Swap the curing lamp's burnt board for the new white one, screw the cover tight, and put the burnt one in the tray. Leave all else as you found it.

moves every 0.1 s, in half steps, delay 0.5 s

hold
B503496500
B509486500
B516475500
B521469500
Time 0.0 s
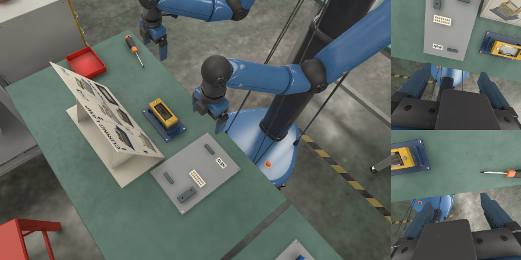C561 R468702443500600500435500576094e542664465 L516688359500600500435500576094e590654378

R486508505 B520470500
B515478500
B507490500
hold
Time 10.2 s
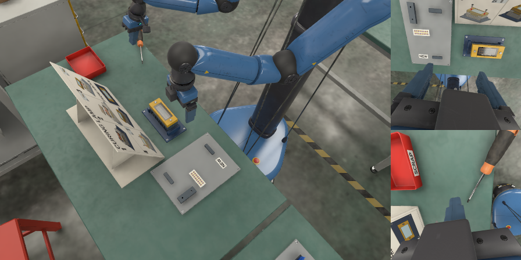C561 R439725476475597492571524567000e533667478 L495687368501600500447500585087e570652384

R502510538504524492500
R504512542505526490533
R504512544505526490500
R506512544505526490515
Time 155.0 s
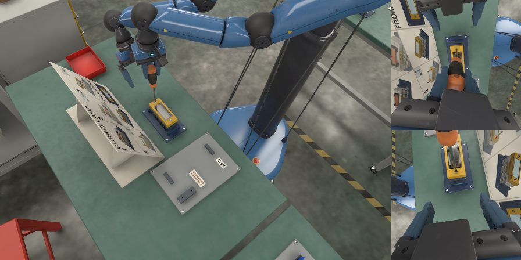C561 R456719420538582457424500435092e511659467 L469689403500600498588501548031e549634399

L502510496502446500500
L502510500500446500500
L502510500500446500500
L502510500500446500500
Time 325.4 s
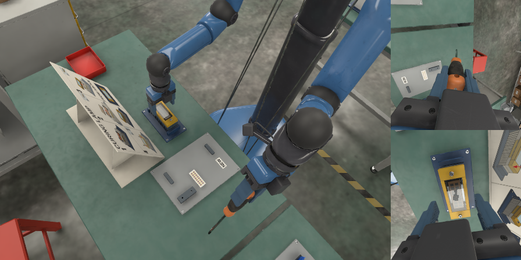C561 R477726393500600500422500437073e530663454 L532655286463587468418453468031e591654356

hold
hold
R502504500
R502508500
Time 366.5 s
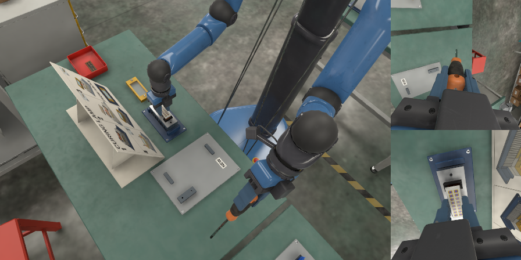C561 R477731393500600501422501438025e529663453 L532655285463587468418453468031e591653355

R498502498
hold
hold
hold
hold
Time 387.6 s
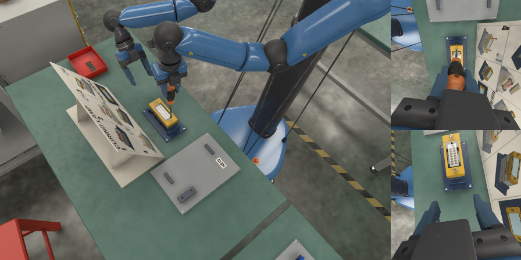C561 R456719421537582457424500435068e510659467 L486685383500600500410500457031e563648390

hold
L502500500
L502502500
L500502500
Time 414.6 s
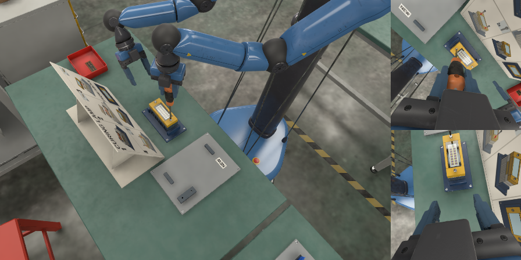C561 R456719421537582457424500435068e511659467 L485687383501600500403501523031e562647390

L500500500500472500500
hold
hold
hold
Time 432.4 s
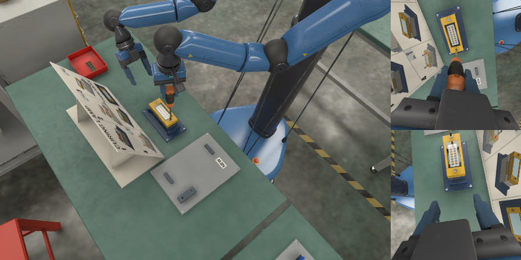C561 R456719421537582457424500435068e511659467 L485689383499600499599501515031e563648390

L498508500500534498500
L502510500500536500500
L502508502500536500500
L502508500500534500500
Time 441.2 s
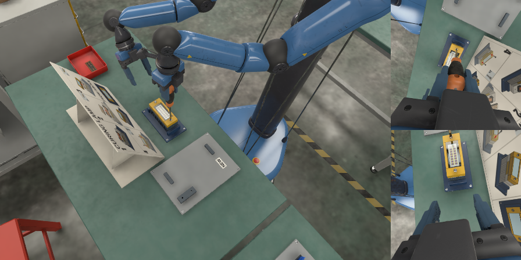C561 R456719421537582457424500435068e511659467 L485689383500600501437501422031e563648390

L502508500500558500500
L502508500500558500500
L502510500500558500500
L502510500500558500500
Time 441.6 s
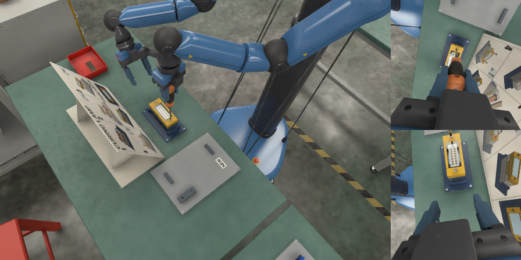C561 R456719421537582457424500435068e511659467 L485689383500600501425500434031e562647390

L502508500500556500500
L502508500500556500500
L502510500500558500500
L502510498500558500500
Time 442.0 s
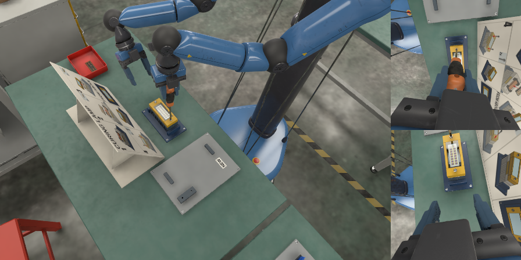C561 R456719421537582457424500435068e511659467 L485689383501600500404501472031e562647390

L498508500500558498500
L498508500500558498500
L502508500500558500500
L502510500500558500500
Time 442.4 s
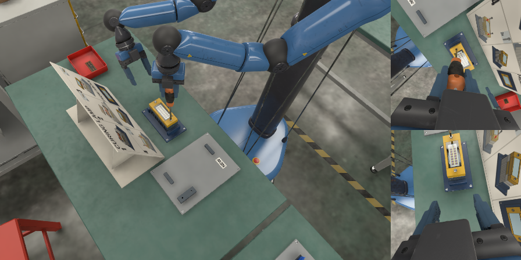C561 R456719421537582457424500435068e511659467 L485689383500600500401501515031e562648390

L502510500500558500500
L502508500500556500500
L502508500500556500500
L502510500500558500500
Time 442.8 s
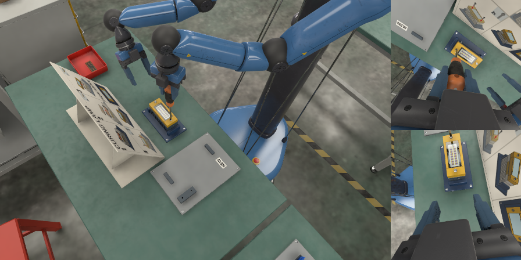C561 R456719421537582457424500435068e511659467 L485689383501600499417501555031e562647390

L502510500500558500500
L498508500500558498500
L500508500500558498500
L502508496502558500500
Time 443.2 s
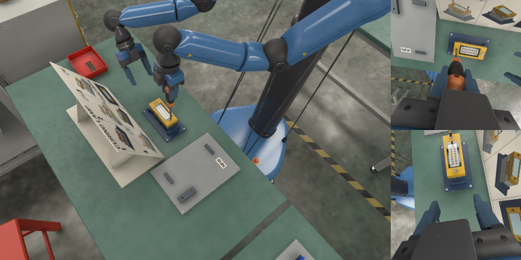C561 R456719421537582457424500435068e511659467 L485689383500600499447501585031e563648390

L502510496502558500500
L502510500500556500500
L502508502498556500500
L502508500500558500500
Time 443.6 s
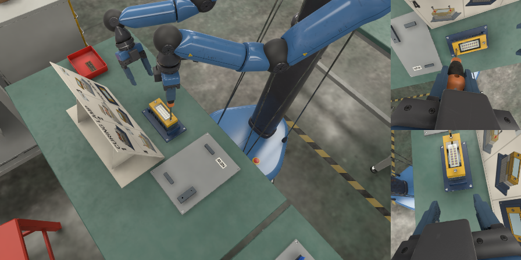C561 R456719421537582457424500435068e511659467 L485689383500600498488502599031e562647391

L498508500500558498500
L498508500500558498500
L502510500500558500500
L502508500500558500500
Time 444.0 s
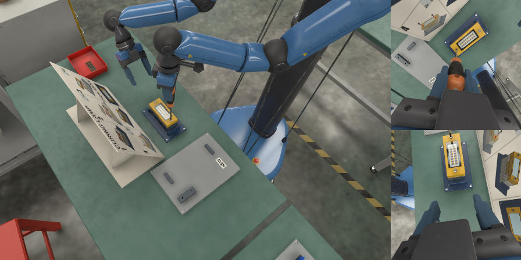C561 R456719421537582457424500435068e511659467 L485689383499600499531501595031e563648390

L502508500500558500500
L502508500500558500500
L502510500500556500500
L502508500500556500500
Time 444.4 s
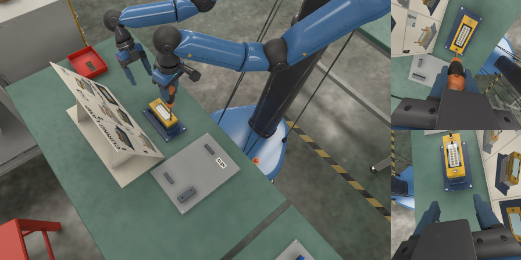C561 R456719421537582457424500435068e511659467 L485689383500600499568501573031e563648390

L502508500500558500500
L500508500500558498500
L500510500500558498500
L502510500500558500500
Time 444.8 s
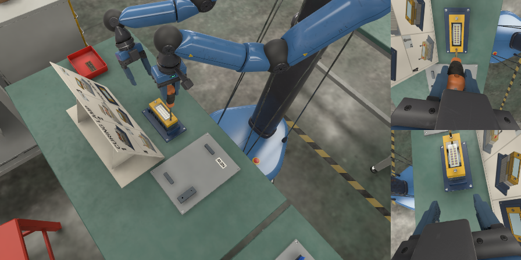C561 R456719421537582457424500435068e511659467 L485689383499600499593502537031e563648390

L502508500500558500500
L502508496502558500500
L502508496502558500500
L502510500500556500500
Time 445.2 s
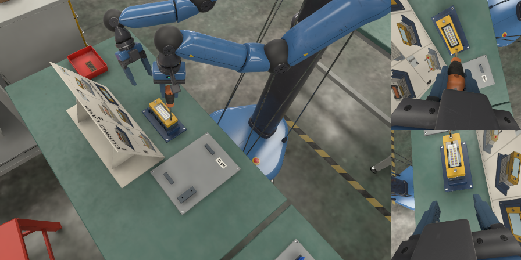C561 R456719421537582457424500435068e511659467 L485689383499600499600501495031e563648390

L500504502498542498500
L500498500500516498500
L502496500500498500500
L502496500500492500500
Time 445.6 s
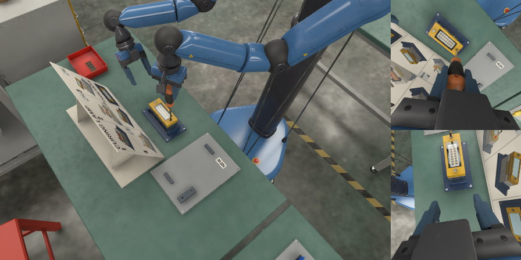C561 R456719421537582457424500435068e511659467 L485689383498600501588502453031e563648390

L502496500500492500500
L502496500
L502496500
L500494500
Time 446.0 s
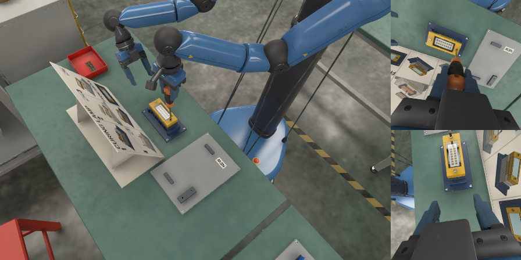C561 R456719421537582457424500435068e511659467 L485689383499600501576501435031e563648390

hold
hold
hold
hold
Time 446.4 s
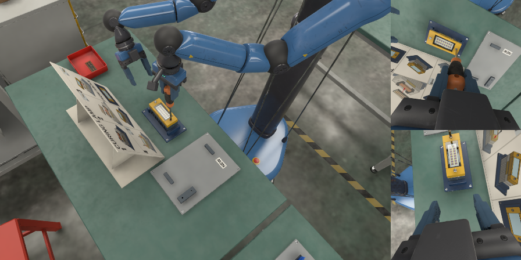C561 R456719421537582457424500435068e511659467 L485688383499600501578501438031e563648390

hold
hold
hold
L502500500500480500500
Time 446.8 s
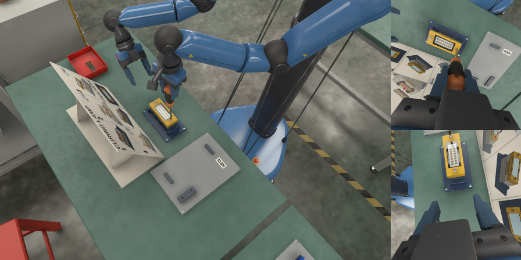C561 R456719421537582457424500435068e511659467 L485688383499600501578501438031e563648390

L502500500500446500500
L500498500500424500500
L500498500500418500500
L500498502500418500500
L500500502500418500500
L500498500500416500500
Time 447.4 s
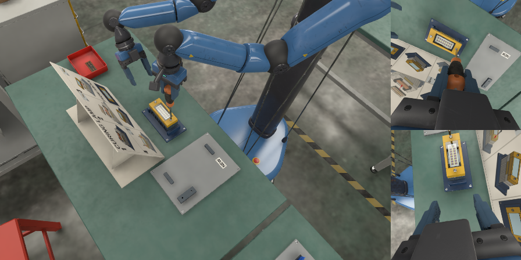C561 R456719421537582457424500435068e511659467 L485688383499600500589501454031e563648390

L500498500500416500500
L500498500500418500500
L502500500500418500500
L502498500500416500500
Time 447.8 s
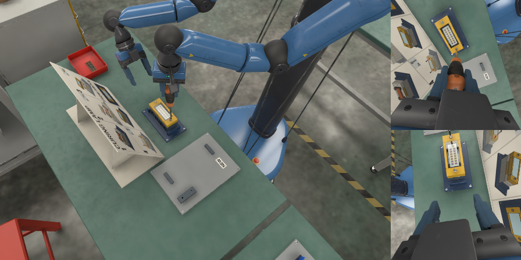C561 R456719421537582457424500435068e511659467 L485688383499600499599501515031e563648390

L500498502500416500500
L500498502500416500500
L500500496502416500500
L500500496502416500500
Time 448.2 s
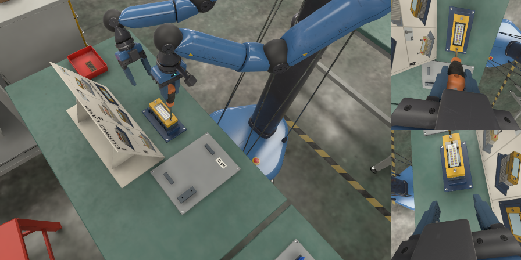C561 R456719421537582457424500435068e511659467 L485688383499600499570501571031e563648390

L502500500500416500500
L502498500500418500500
L500498502500418500500
L500498502500416500500
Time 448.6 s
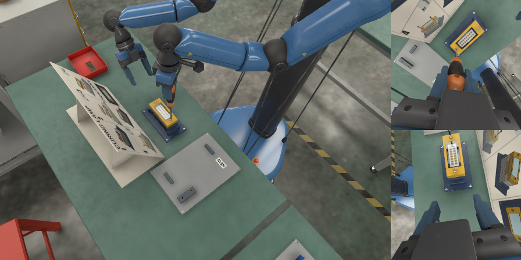C561 R456719421537582457424500435068e511659467 L485688383500600499513501599031e563648390

L502500502500416500500
L502500500500436500500
L500498500500470500500
L500498500
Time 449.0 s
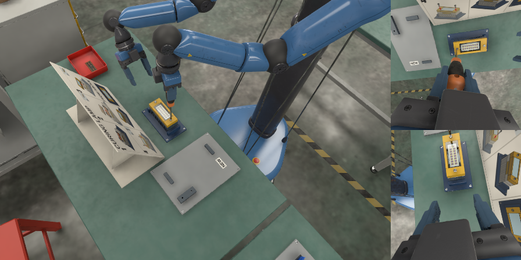C561 R456719421537582457424500435068e511659467 L485688383501600499451501587031e562647390

hold
hold
hold
hold
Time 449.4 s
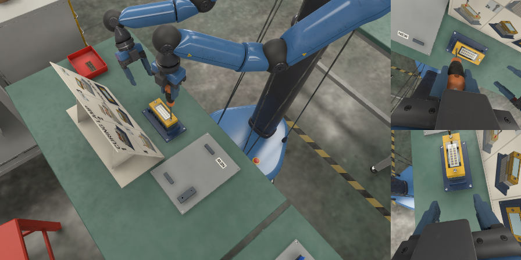C561 R456719421537582457424500435068e511659467 L485688383501600500418501557031e562647390

hold
L500498500
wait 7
L500500500
L500502500
L500504500
L500506502
L500506502
L500504500
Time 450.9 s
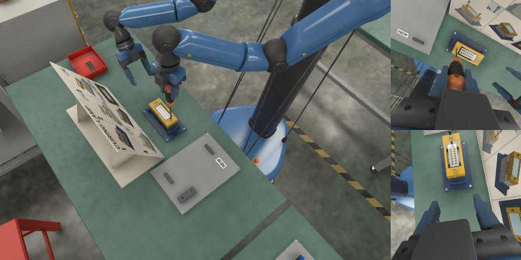C561 R456719421537582457424500435068e511659467 L485688383501600500418501557031e562647390

hold
L502506498
hold
L500504500
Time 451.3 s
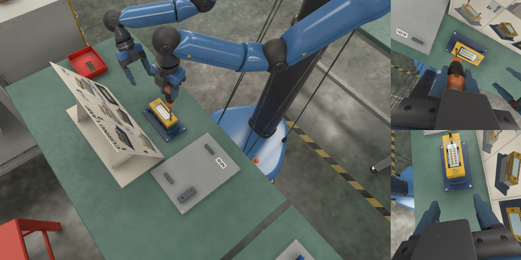C561 R456719421537582457424500435068e511659467 L485689383501600500418501557031e562647390

hold
hold
L502504500
L502506500
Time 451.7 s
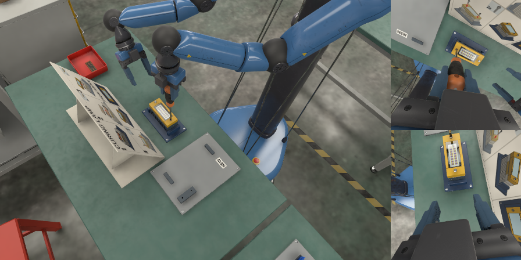C561 R456719421537582457424500435068e511659467 L485689383501600500418501557031e562647390

L500508500
hold
L500508500500510500500
L500508500500532500500
L502508500500548500500
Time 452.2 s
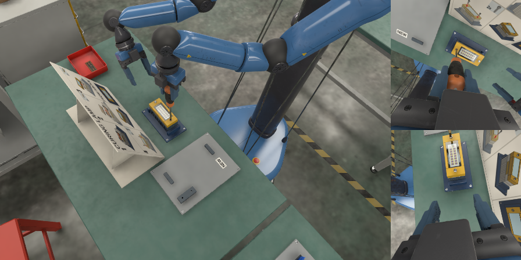C561 R456719421537582457424500435068e511659467 L485689383501600500418501557031e562647390

L500508500500552500500
L500508500500554500500
L502508500500554500500
L502508500500552500500
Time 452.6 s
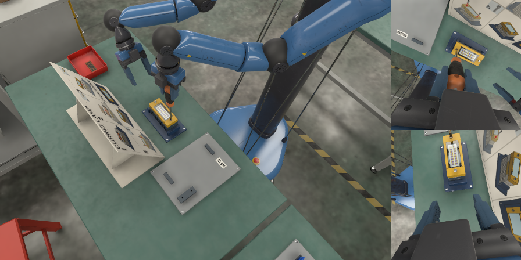C561 R456719421537582457424500435068e511659467 L485689383501600500422501562031e562647390

L502508500500552500500
L502510500500554500500
L502508500500554500500
L502508498500554500500
